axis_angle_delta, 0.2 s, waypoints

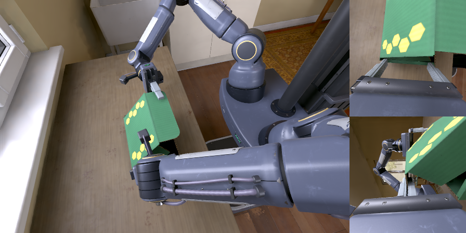R 435 -73 175, -20 98 -1, 6 0 -100, 2. L 492 117 85, 3 -46 -89, -100 -5 0, 110. Base. Camera 460 332 612, -10 -58 -81, -97 24 -5

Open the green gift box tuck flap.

right position: 0.9 0.1 1.5; rotation: -0.06 1.00 0.00 9.0; gripper: 0.3
left position: -0.1 0.0 -0.4; rotation: 0.77 0.61 0.19 0.2
base: 0.0 0.0 0.0
